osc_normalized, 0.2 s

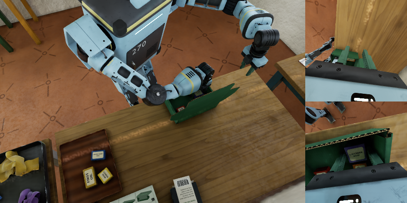R 385 121 25, 0 -1 -100, 41 91 0, 64. L 532 266 229, 0 0 -100, 91 -41 0, 40. Base. Camera 605 -477 999, -35 33 -88, 74 68 -3

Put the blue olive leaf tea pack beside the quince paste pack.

[-0.003, -0.001, 0.173, 0.000, 0.000, 0.000, -0.16, 0.000, 0.000, 0.000, 0.000, 0.000, 0.000, 0.28, 0.000, 0.000, 0.000]
